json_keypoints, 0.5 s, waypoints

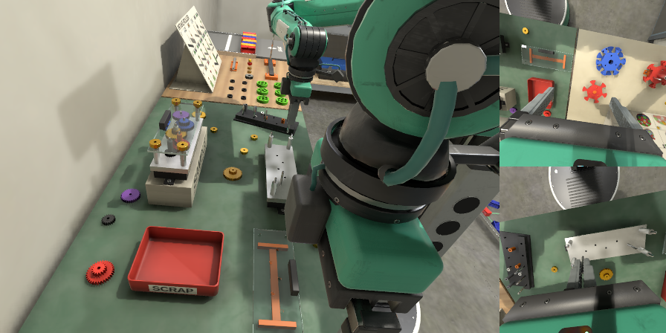R 376 -69 166, 0 -1 -100, -1 100 -1, 5. L 435 522 320, 0 0 -100, 0 100 0, 110. Base. Camera 519 657 552, -5 -79 -62, -99 -2 10
{"right": {"points": [375.9, -68.2, 285.9, 375.9, -81.5, 166.0, 375.6, -56.5, 165.8]}, "left": {"points": [435.6, 522.3, 439.8, 435.3, 587.2, 319.7, 435.3, 457.2, 319.9]}, "base": [0.0, 0.0, 0.000]}

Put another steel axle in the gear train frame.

{"right": {"points": [371.5, 23.6, 274.7, 371.7, 13.5, 154.7, 371.4, 33.5, 154.7]}, "left": {"points": [435.2, 522.3, 439.7, 435.1, 587.2, 319.7, 435.1, 457.2, 319.8]}}
